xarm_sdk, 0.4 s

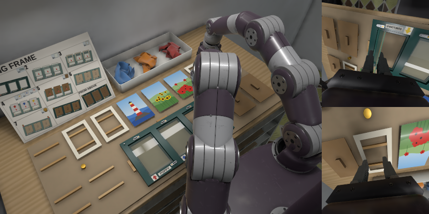R 596 -307 66, 13 0 -99, -1 100 0, 42. L 373 -144 99, 0 -34 -94, -2 94 -34, 15. Base. Camera -20 348 849, 53 -35 -78, -57 -82 -2
right.set_servo_cartesian([596.3, -306.6, 65.7, 180.0, 7.4, -179.2])
right.set_gripper_position(377)
left.set_servo_cartesian([373.1, -143.8, 98.9, -160.4, -0.1, -179.1])
left.set_gripper_position(138)
base.move(0.0, 0.0, 0.0)

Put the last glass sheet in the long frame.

right.set_servo_cartesian([596.5, -306.6, 65.6, 180.1, 7.4, -179.2])
left.set_servo_cartesian([373.8, -134.0, 96.2, -160.5, -0.2, -179.1])
left.set_gripper_position(201)
base.move(0.0, -0.1, 0.0)
